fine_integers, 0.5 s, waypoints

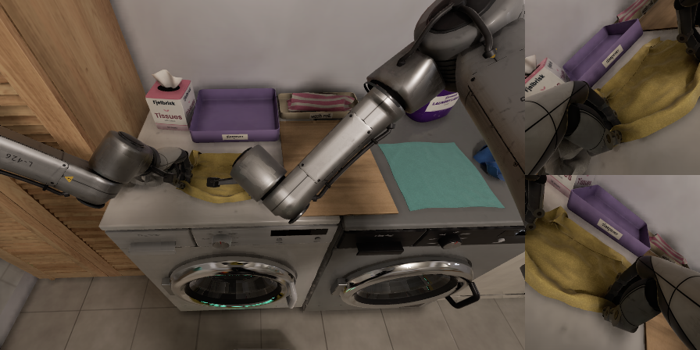R 538 18 15, 1 0 -100, 100 -8 1, 5, tips 17 42 133, 24 62 134, 6 63 134, -11 61 132. L 571 218 15, 1 -1 -100, -96 27 -1, 3, tips 18 -44 132, 24 -63 134, 6 -64 134, -12 -61 131. Base. Head 0 49. Camera 132 1 550, 66 0 -75, 0 -100 0
53848,1842,1470,23072,21300,99,476,1720,4151,13258,2429,6170,13392,635,6324,13391,-1130,6092,13172,57080,21780,1482,-18962,25020,-160,311,1763,-4396,13221,2403,-6257,13426,608,-6397,13398,-1155,-6142,13098,0,0,0,2,8514

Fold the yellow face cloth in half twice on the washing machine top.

53784,1835,1259,23109,21328,25,0,1807,5781,12766,2300,5365,13171,639,5855,13325,-1130,5871,13173,57065,21899,1257,-19002,25036,-94,0,1802,-5808,12680,2304,-5418,13123,607,-5909,13297,-1155,-5942,13098,9,-6,0,5,8518
